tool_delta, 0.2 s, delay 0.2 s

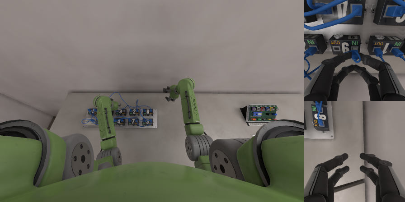R 132 667 434, -22 91 35, 3 -36 93, 27, tips 19 -22 146, 18 21 147, -18 22 147, -18 -21 147. L -291 755 367, -1 94 33, -100 -1 0, 8, tips 18 13 144, 18 -11 146, -18 -5 146, -18 4 147. Base. Head 0 60. Camera 839, 0 87 49, 100 0 0

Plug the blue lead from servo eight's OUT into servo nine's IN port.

R500500500t500500500i500500500m500500500r500500500 L503499511500500500492t500474486i500541471m500543466r500457465 B500500500 E499500
